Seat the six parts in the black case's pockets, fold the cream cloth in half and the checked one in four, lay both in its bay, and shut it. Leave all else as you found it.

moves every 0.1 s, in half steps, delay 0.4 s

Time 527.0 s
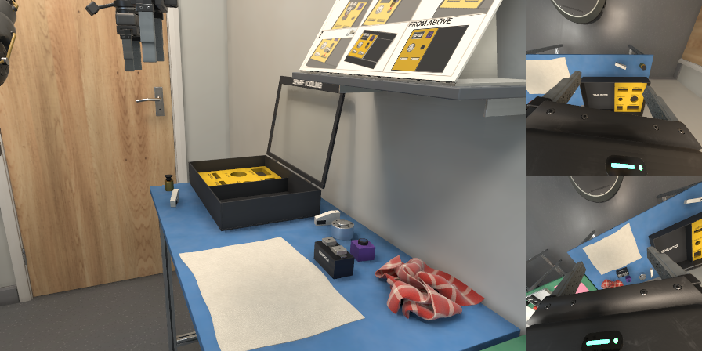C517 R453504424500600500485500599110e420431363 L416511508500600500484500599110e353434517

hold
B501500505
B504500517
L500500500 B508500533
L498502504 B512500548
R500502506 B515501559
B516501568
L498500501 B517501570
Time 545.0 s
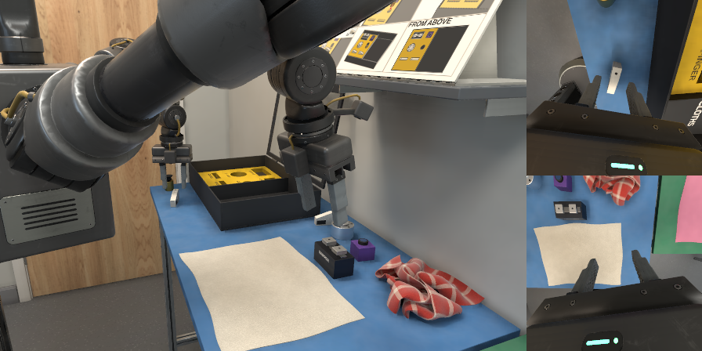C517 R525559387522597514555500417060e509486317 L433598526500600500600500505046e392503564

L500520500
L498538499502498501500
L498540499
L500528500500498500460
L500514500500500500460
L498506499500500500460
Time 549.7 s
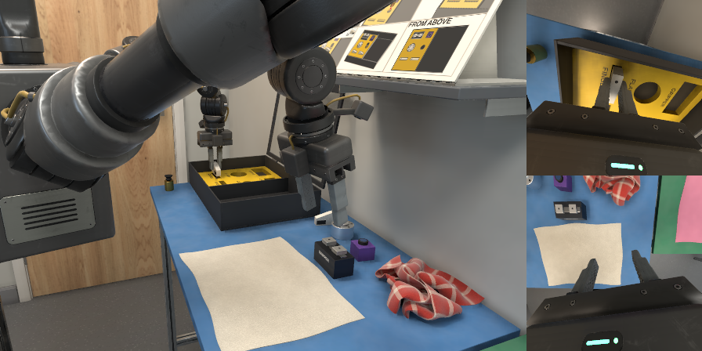C517 R525559387522597514555500417060e509486317 L459595568500600500593500538015e402503560

L500512500
L500512500
L500512500
L500510500
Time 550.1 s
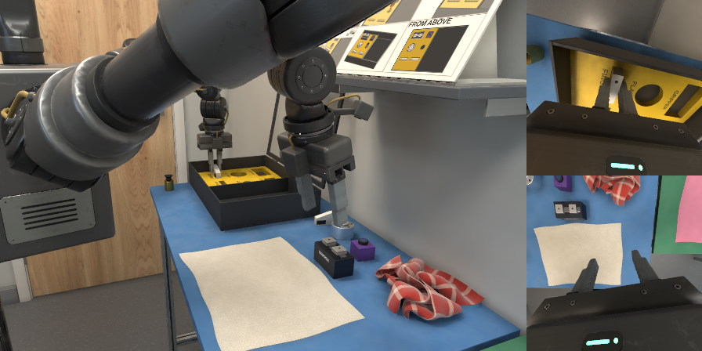C517 R525559387522597514555500417060e509486317 L459597568500600499593500538015e402504561

hold
hold
hold
L498504499500500500514
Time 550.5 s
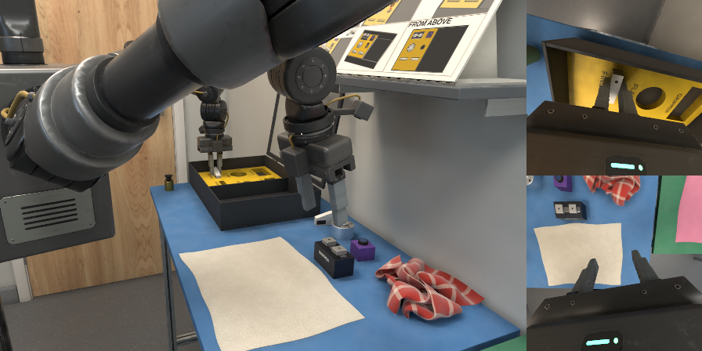C517 R525559387522597514555500417060e509486317 L459600568500600499593500538015e403506561

L498504499500500500510
hold
hold
hold
hold
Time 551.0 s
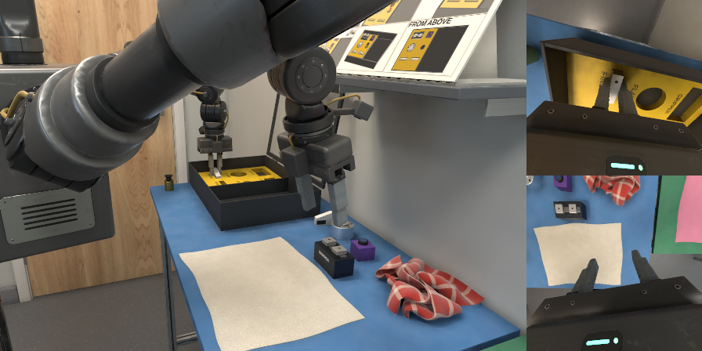C517 R525560387522597514555500417060e509486317 L459600568500600500593500538015e402506561

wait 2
L499492502
L499474502
L492454497498502499535
L479442491496504499500
L459440482489506498500
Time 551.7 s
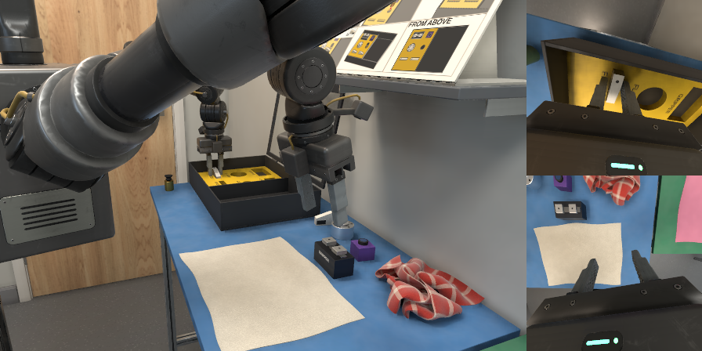C517 R525559387522597514555500417060e509486317 L458600568500600500593500538025e402506561

L442446476483510493500
L428462472477516492500
L420480469472518491500
L415500466471518493500
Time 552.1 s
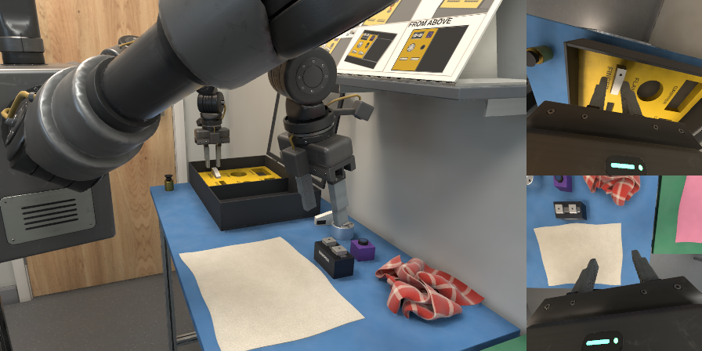C517 R525560387522597514555500417060e509486317 L456591567501600498593500536032e399502561

L412522463471518493500
L415534466474516495500e416534512
L422540470482512498500
L441534478491506499500
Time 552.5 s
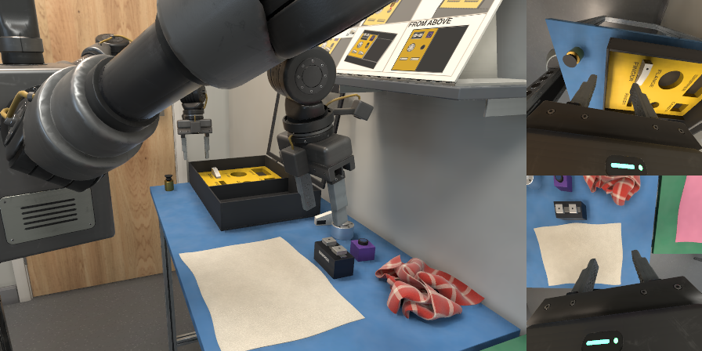C517 R524559387522597514555500417060e509486317 L442584562505598482596500526060e381500565

L458526484496502499500
L477514492
hold
hold
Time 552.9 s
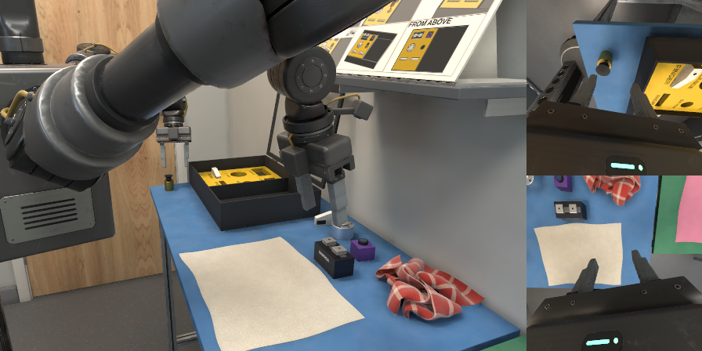C517 R524559387522597514555500417060e509486317 L425591555506594467599500517060e364506568

hold
L497518501
L496538502
L496548502
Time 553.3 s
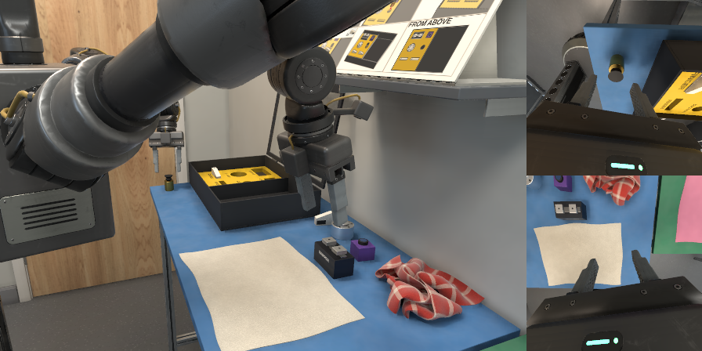C517 R525559387522597514555500417060e509486317 L421594554506594466599500516060e358510568

L499544502e504528505
L500534500e505526503
L500524500500500500460
L501512498500500500460
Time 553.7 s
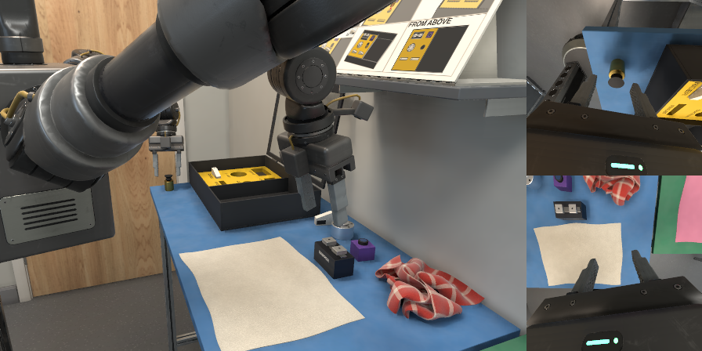C517 R525559387522597514555500417060e509486317 L421598554505594466599500516060e359511568

L500504500500500500460
L500500500500500500472
hold
hold
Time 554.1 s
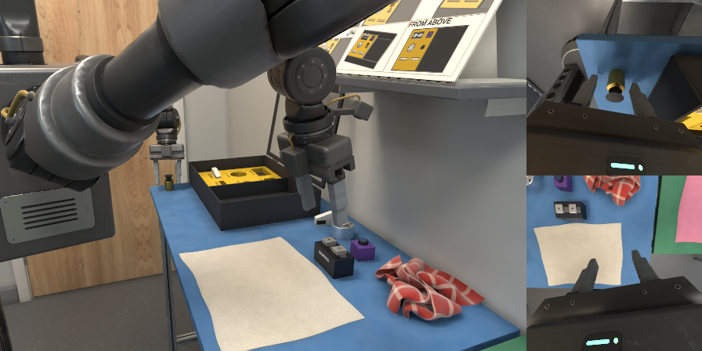C517 R525560387522597514555500417060e509486317 L421605554505594466599500516051e360516569

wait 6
L500498500
L506490499
L512476496
L522456493
L531438489
L543420485500504500500
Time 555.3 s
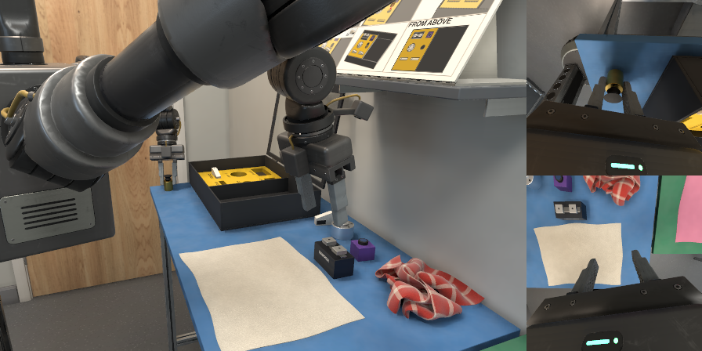C517 R525559387522597514555500417060e509486317 L421605554505594466599500516029e360516569

L551408484500508500500
L555416486500512500500e555446489
L557432487500512500500
L563452491500512500500
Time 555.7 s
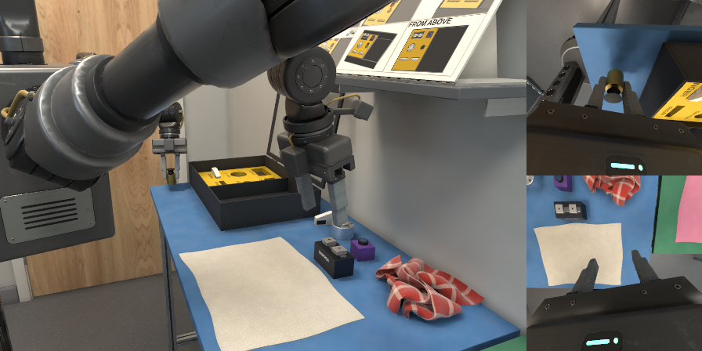C517 R525559387522597514555500417060e509486317 L425597553505594466599500516029e362513569

L577472493500514500500
L596496496500516500500
L612518497500520500500
L622534497500520500500
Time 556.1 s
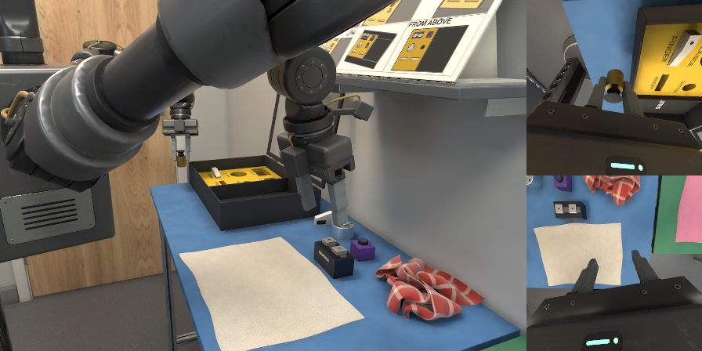C517 R525560387522597514555500417060e509486317 L435581550503594466600500510029e372503567

L625546496500520500500
L620550495501516498500
L609550495501512498500
L588542498
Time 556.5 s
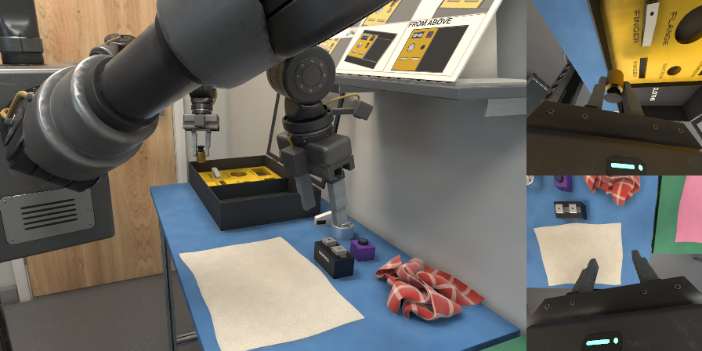C517 R524559387522597514555500417060e509486317 L453579549499594466600501499029e393500562

L568532499501502498500
L545520501
L528512502
L513506502
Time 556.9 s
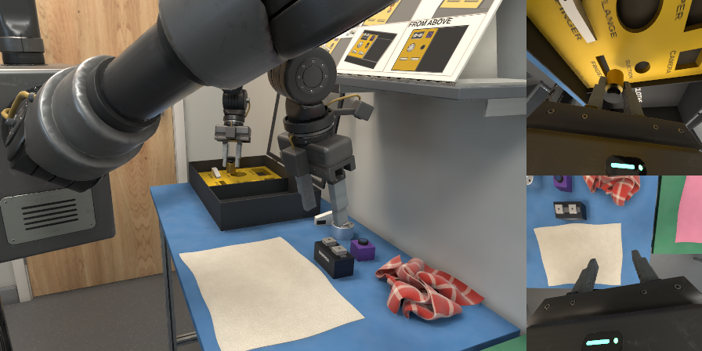C517 R525560387522597514555500417060e509486317 L476588548495594465599501487029e422506550

hold
hold
hold
hold
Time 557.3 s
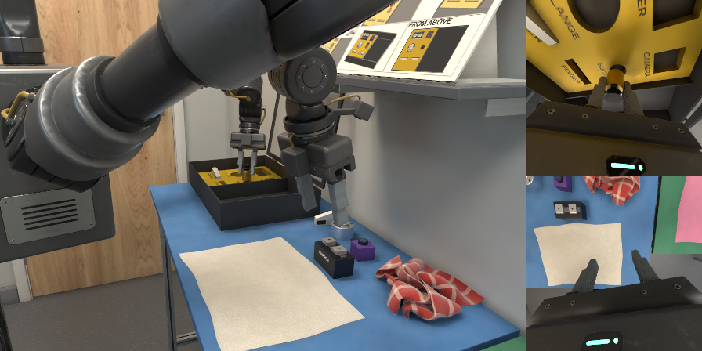C517 R525560387522597514555500417060e509486317 L487593548495594466599500486029e435511540

L499500502
L499506502
L499510502503500499500
L499512502
L499510502
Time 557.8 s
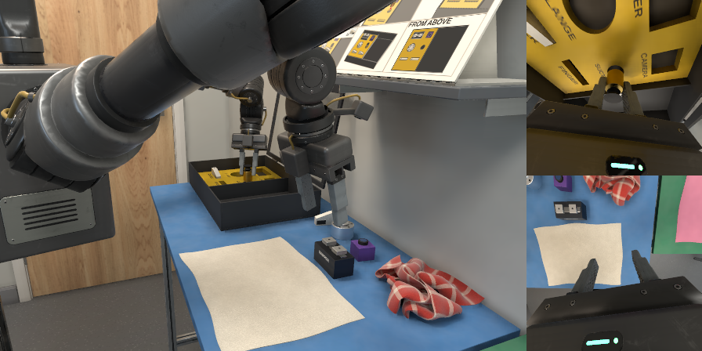C517 R525559387522597514555500417060e509486317 L487594548495594466599500486029e436512540

L500512500
L500512500
L500512500
L500512500
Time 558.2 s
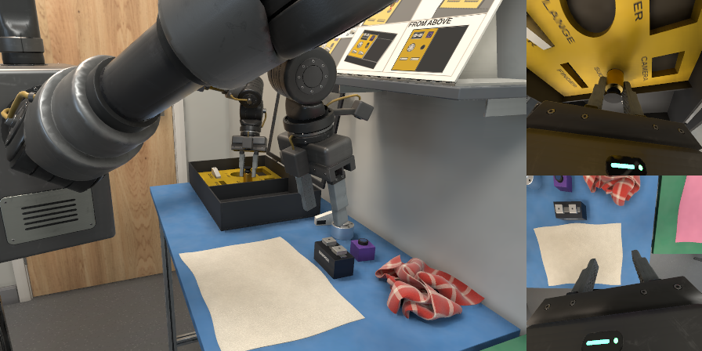C517 R525560387522597514555500417060e509486317 L487596548495594467599500486029e435513540

L500512500
L500508500
L500504500
hold
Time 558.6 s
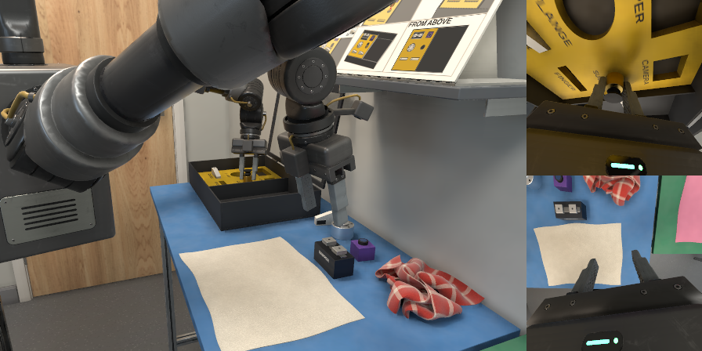C517 R525560387522597514555500417060e509486317 L487598548495594467599500486029e435514541

hold
L500500500
hold
hold
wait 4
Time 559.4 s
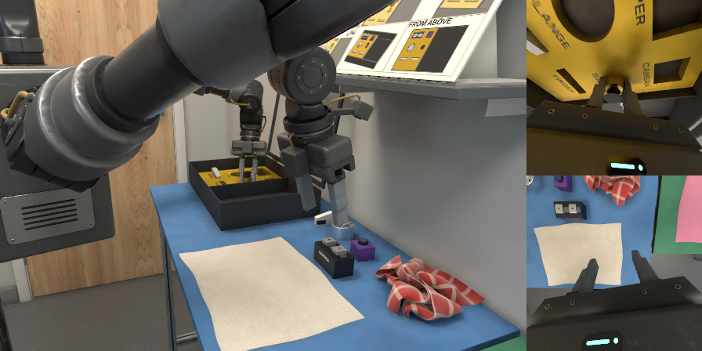C517 R525559387522597514555500417060e509486317 L487599548495594467599500486029e435515541

hold
L500500500500500500515
L500500500500500500510
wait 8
L500496500
L500480500
L499464497
L502448489
L506444480500502500500
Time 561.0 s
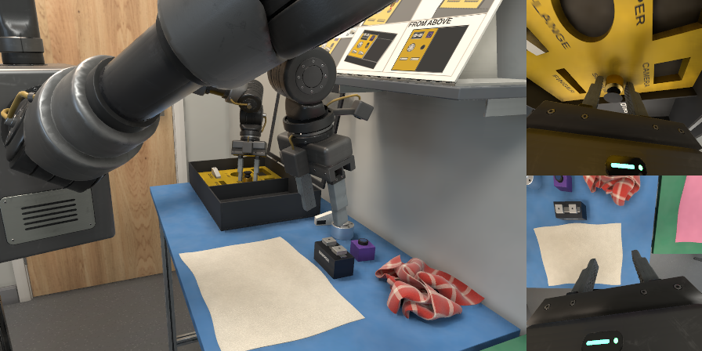C517 R525559387522597514555500417060e509486317 L487599548495594467599500486039e436515541

L515448467503508499500
L527460451508518498507
L545472432518534495500
L561480415527548492500
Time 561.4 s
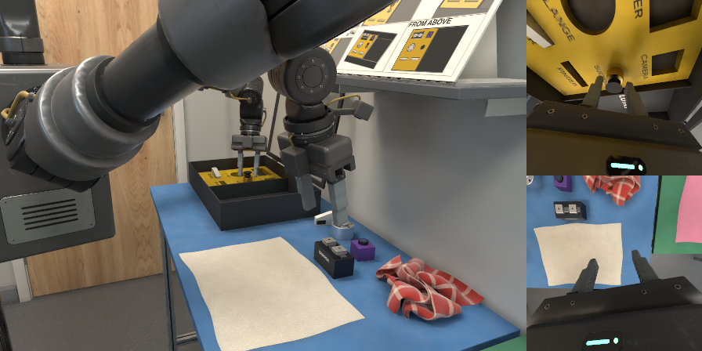C517 R525560387522597514555500417060e509486317 L488593547495594467599500486039e435511540

L573486404533562486500
L578490403534570482500
L582494401533574476500
L587496401531576470500
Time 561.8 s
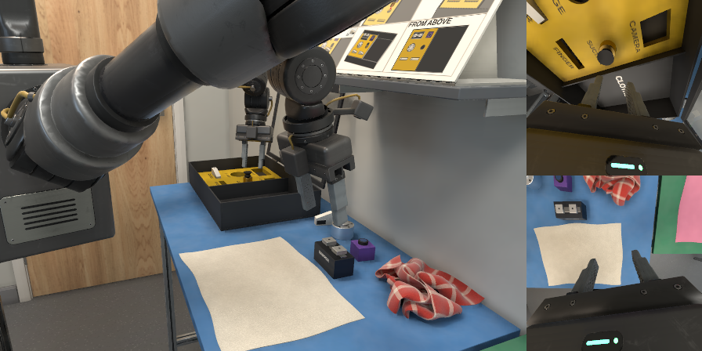C517 R525559387522597514555500417060e509486317 L493585538493596473597499474046e438504535

L591500402526574467500
L593502403520570465500
L590510411514560468500
L586520425509548472500
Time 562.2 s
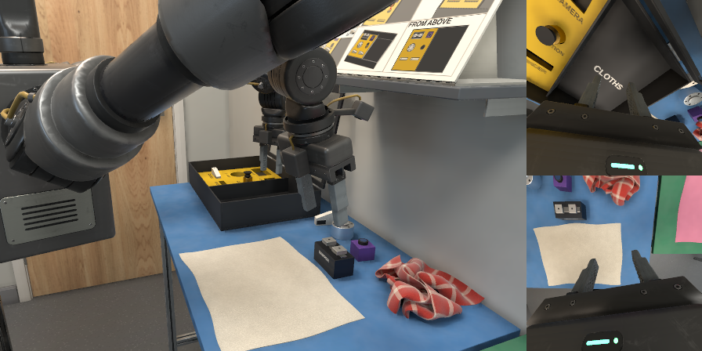C517 R525560387522597514555500417060e509486317 L508583519498600498575500434046e447497518

L575534444506534480500e526548467
L564542461503522485500e529566474
L553550475500512493500e526572472
L542552487e525574466
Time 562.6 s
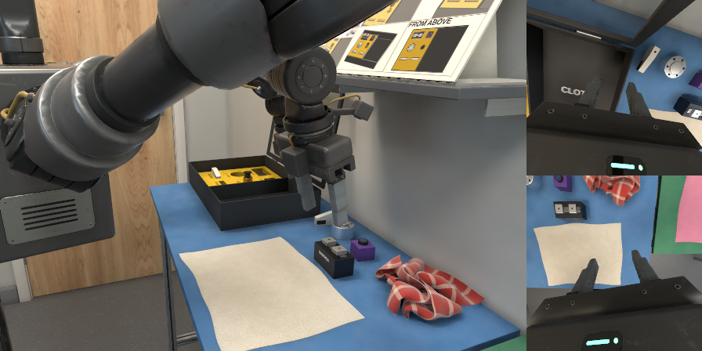C517 R525560387522597514555500417060e509486317 L526583500522597509536500407046e452496507

L529544493e518560469
L518530498
L508514498
hold
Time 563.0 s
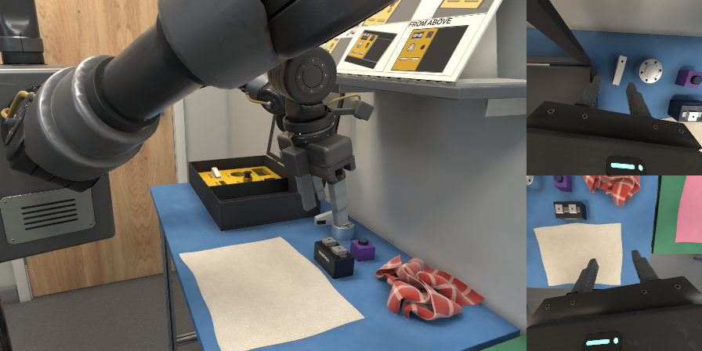C517 R525559387522597514555500417060e509486317 L539591490533594506518500402046e457507500

L499500502
hold
hold
L500504500
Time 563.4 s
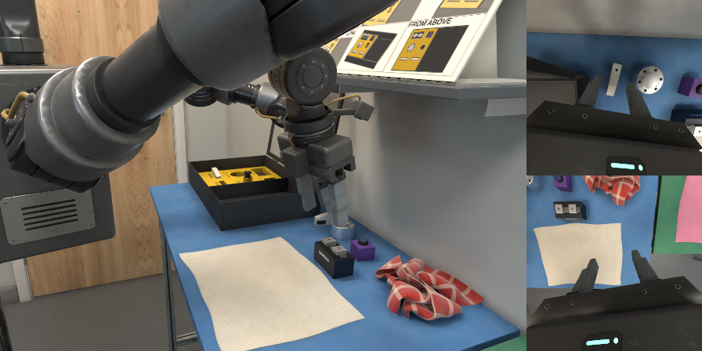C517 R525560387522597514555500417060e509486317 L543597489533594506518500402046e460516494

L500520500
L500536500
L500540500
L500530500501500498460
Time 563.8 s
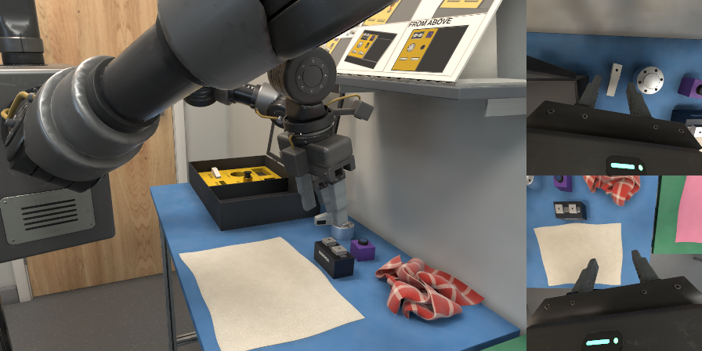C517 R525560387522597514555500417060e509486317 L543597489533594506518500402046e460516495

L500516500501500498460
L498504499500500500460
L499498502500500500462
hold
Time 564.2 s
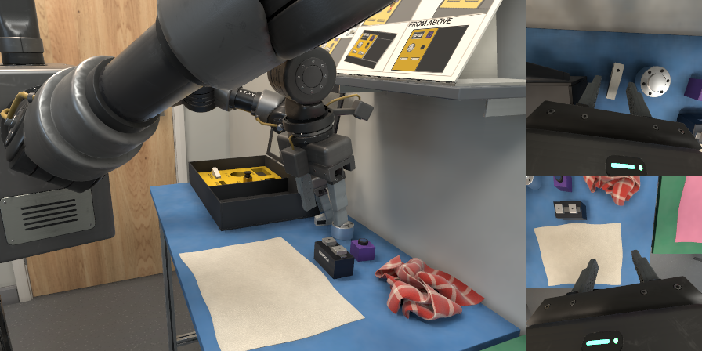C517 R525559387522597514555500417060e509486317 L543602489533594506518500402046e461520494

hold
L500500500
hold
hold
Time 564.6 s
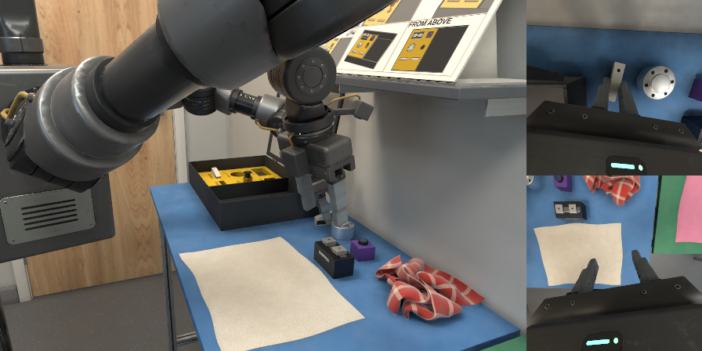C517 R525559387522597514555500417060e509486317 L543605489534594506518500402016e461521494

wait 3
L500498500
L497484501
L490468501
L474448502
L457434503500498500500
L443422506500490500500
